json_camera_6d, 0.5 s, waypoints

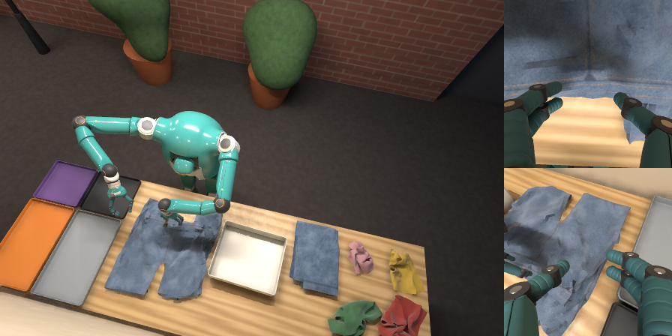R -692 235 1488, 17 94 30, -96 23 -18, 46, tips 0 -32 145, 12 31 147, -12 31 146. L -471 315 1655, -6 51 86, -97 -22 6, 66, tips 0 42 145, 12 -41 147, -12 -41 147. Base. Camera 2483, 5 -48 -87
{"right": {"position": [-0.692, 0.235, 1.488], "rotation": [0.241, 0.259, -0.935, -0.956, 0.229, -0.183], "gripper": 0.046, "thumb": [0.000, -0.032, 0.145], "index": [0.012, 0.031, 0.147], "middle": [-0.012, 0.031, 0.146]}, "left": {"position": [-0.471, 0.315, 1.655], "rotation": [-0.219, 0.832, -0.510, -0.974, -0.217, 0.064], "gripper": 0.066, "thumb": [0.000, 0.042, 0.145], "index": [0.012, -0.041, 0.147], "middle": [-0.012, -0.041, 0.147]}, "base": [0.000, 0.000, 0.000]}

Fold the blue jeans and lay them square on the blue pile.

{"right": {"position": [-0.692, 0.235, 1.488], "rotation": [0.241, 0.259, -0.936, -0.956, 0.229, -0.183], "gripper": 0.046, "thumb": [0.000, -0.032, 0.145], "index": [0.012, 0.032, 0.146], "middle": [-0.012, 0.032, 0.146]}, "left": {"position": [-0.471, 0.331, 1.689], "rotation": [-0.221, 0.849, -0.480, -0.974, -0.221, 0.057], "gripper": 0.066, "thumb": [0.000, 0.042, 0.145], "index": [0.012, -0.041, 0.147], "middle": [-0.012, -0.041, 0.147]}, "base": [0.000, 0.000, 0.000]}
